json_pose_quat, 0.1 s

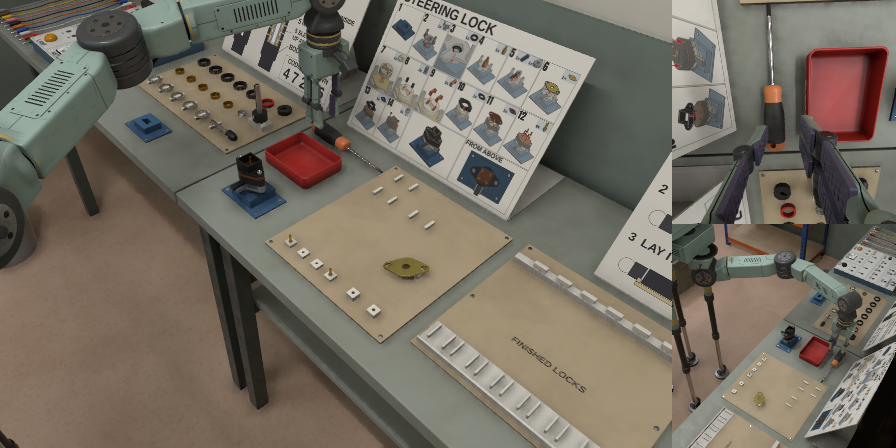R 881 -2 70, -1 0 -100, -99 15 1, 38. Base. Camera 154 -678 682, 55 49 -68, 66 -75 0
{"arm": {"position": [0.881, -0.002, 0.070], "rotation": [0.005, 0.651, -0.759, -0.002], "gripper": 0.038}, "base": [0.000, 0.000, 0.000]}

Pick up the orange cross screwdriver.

{"arm": {"position": [0.894, 0.003, 0.068], "rotation": [0.001, 0.662, -0.749, -0.002]}}
